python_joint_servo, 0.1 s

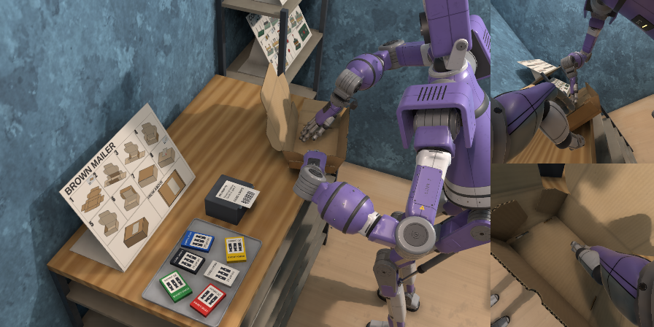R joints 78 38 -73 122 47 -86 53, 391 -58 845, -30 -12 -95, 86 39 -32, 30, tips 55 104 74, 27 144 97, 4 153 102, -18 145 97. L joints 5 60 21 116 121 -72 -69, 348 252 950, 10 -43 -90, -21 88 -44, 54, tips 15 -13 125, 21 -81 125, 4 -82 126, -13 -82 122. Torso joints 429. Base. Camera 67 1389 2067, 30 -66 -68, -91 -41 0
right.servo_j([1.360, 0.665, -1.274, 2.122, 0.818, -1.509, 0.919])
right.gripper.move(0.030)
right.move_thumb(0.055, 0.104, 0.074)
right.move_index(0.027, 0.144, 0.097)
right.move_middle(0.004, 0.153, 0.102)
right.move_ring(-0.018, 0.145, 0.097)
left.servo_j([0.090, 1.051, 0.362, 2.024, 2.113, -1.251, -1.202])
left.gripper.move(0.054)
left.move_thumb(0.015, -0.013, 0.125)
left.move_index(0.021, -0.081, 0.125)
left.move_middle(0.004, -0.082, 0.126)
left.move_ring(-0.013, -0.082, 0.122)
torso.move(0.429)
base.move(0.000, 0.000, 0.000)

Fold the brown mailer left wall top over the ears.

right.servo_j([1.365, 0.639, -1.283, 2.054, 0.893, -1.536, 0.887])
right.gripper.move(0.015)
right.move_index(0.026, 0.144, 0.097)
right.move_middle(0.005, 0.131, 0.121)
right.move_ring(-0.018, 0.146, 0.097)
left.servo_j([0.119, 0.994, 0.321, 1.940, 2.145, -1.283, -1.299])
left.move_thumb(0.015, -0.012, 0.125)
left.move_middle(0.004, -0.082, 0.125)
